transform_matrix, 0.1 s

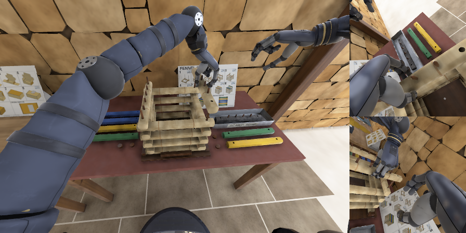R 589 -339 400, 22 40 -89, 42 78 45, 43, tips 15 18 124, 24 76 125, 7 76 125, -10 40 66, -21 39 59. L 579 -129 311, 0 17 -99, -6 98 17, 29, tips 15 -25 124, 24 -69 126, 6 -69 125, -10 -43 56, -22 -42 51. Base. Head -1 45. Camera 132 -2 569, 71 -1 -71, -2 -100 0
right matrix: -0.880 0.423 0.216 0.589 0.475 0.784 0.399 -0.339 0.000 0.454 -0.891 0.400; gripper: 0.043; thumb: 0.015 0.018 0.124; index: 0.024 0.076 0.125; middle: 0.007 0.076 0.125; ring: -0.010 0.040 0.066; little: -0.021 0.039 0.059
left matrix: -0.998 -0.063 -0.003 0.579 -0.063 0.983 0.171 -0.129 -0.008 0.170 -0.985 0.311; gripper: 0.029; thumb: 0.015 -0.025 0.124; index: 0.024 -0.069 0.126; middle: 0.006 -0.069 0.125; ring: -0.010 -0.043 0.056; little: -0.022 -0.042 0.051
base: 0.000 0.000 0.000
head: -0.016 0.786

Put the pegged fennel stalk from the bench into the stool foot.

right matrix: -0.880 0.423 0.216 0.589 0.475 0.784 0.400 -0.339 0.000 0.454 -0.891 0.400; gripper: 0.044; index: 0.024 0.077 0.125; middle: 0.007 0.075 0.125; ring: -0.010 0.040 0.065
left matrix: -0.998 -0.063 -0.004 0.579 -0.063 0.983 0.171 -0.129 -0.007 0.171 -0.985 0.301; gripper: 0.015; thumb: 0.018 -0.047 0.118; index: 0.022 -0.056 0.122; middle: 0.006 -0.058 0.122; ring: -0.011 -0.042 0.056; little: -0.022 -0.042 0.050
